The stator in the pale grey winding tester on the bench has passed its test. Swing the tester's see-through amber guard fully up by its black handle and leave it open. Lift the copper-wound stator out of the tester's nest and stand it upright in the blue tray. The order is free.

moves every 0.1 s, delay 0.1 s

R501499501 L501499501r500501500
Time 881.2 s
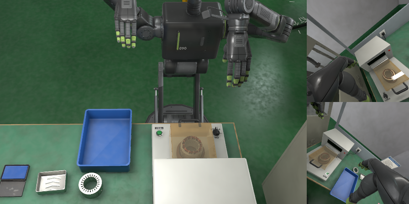C551 R484671469500600501501501400096t515488623i521606624m504606625r487607622l472604602e443661548 L567681431500600500499500600096t515512623i521394624m504394625r487393622l472396602e624677486

L499507503498500500500t500498501i500501500m500501500r500503500l500502501e508501502
L495519508494500500500t500490503i500505502m500503501r500505500l500504502e517503503
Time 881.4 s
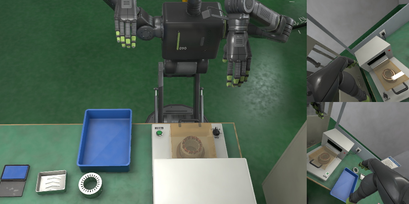C551 R484671469500600501501501400096t515488623i521606624m504606625r487607622l472604602e443662548 L566681431500600500499500600096t515512623i521394624m504394625r487394622l472396602e624677486

R502499500 L492532512491500500500t500495501i500505501m500505500r500505500l500503502e523509501
L490541515488500500500t500496501i500505501m500505500r500504500
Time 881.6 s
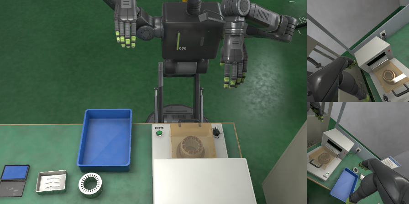C551 R484671469501600501501501400096t515488623i521606624m504606625r487607622l472604602e443662548 L565686433500600494499506600096t515507625i521397625m504396626r488397622l472399604e627678487

L488546516487500500500t500498500i500505500r500505500l500504502
L487547516487500500500t500497500i500504500m500505500r500505500l500503501
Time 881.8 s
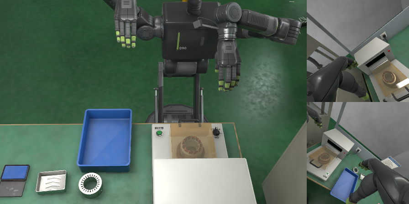C551 R484671469500600501501501400096t515488623i521606624m504606625r487607622l472604602e443661548 L561699437501598482499518598090t515506625i521401626m504399625r488400622l472400605e634683486

L487548517487500500500t500492500i500504500m500505500r500505500l501506503
L487546517487500500500i500504500m500505500r500505500l500505502
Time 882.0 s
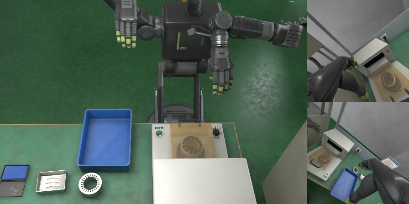C551 R484671469500600501501501400096t515488623i521606624m504606625r487607622l472604602e443661548 L558709440501596472499528596084t515503625i521404626m504402625r488404622l472403606e636686485

L487546517487500500500t500494499i500504500m500508500r500505500l500508503
L487546516487500500500t500496499i500504500m500505500r500506500l500506502
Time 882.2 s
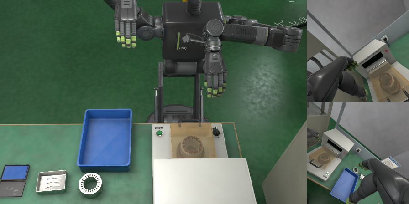C551 R484671469500600501501501400096t515488623i521606624m504606625r487607622l472604602e443661548 L556717443501593464499536593077t515497626i521406626m504404625r488406622l472406607e635688484

L487547516488500500500t500492499i500508500m500509500r500505500l500507501
L487548516488500500500t500497500i500509500m500505500r500506500e471502490
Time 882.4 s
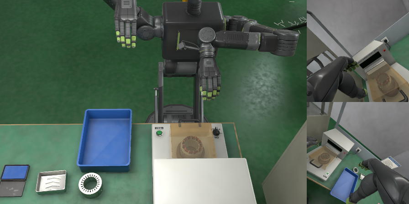C551 R484671469500600501501501400096t515488623i521606624m504606625r487607622l472604602e443661548 L552730447501588453499547588070t515494625i521410626m504410625r488410621l472411609e630692479

L487547515487500500500t500493500i500511500m500510500r500505500l500507500e459489495
L486547515487500500500t500496500i500504500m500505500r500505500l500505500e446488496
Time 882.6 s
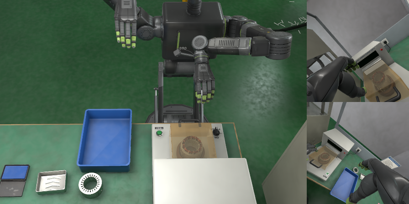C551 R484671469500600501501501400096t515488623i521606624m504606625r487607622l472604602e443661548 L550738449501584446499554584063t515492625i521415626m504413625r488413621l472414609e626692479

R501499501 L486546515487500500500t500491500i500505500m500509500r500509500l500506500e436497496
L487546515487500500500t500492500i500505500m500505500r500505500l500505500e440524489
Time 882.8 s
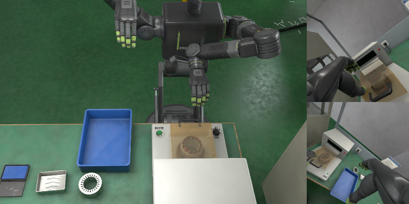C551 R484671469500600501501501400096t515488623i521606624m504606625r487607622l472604602e443661548 L547748452501578438499562578055t515488625i521419626m504418625r488416621l472418609e615689478

L490540513489500500500t500496500m500505500r500505500l500506500e447530492
L493531510492500500500t500497500i500505500m500505500r500505500e447510505
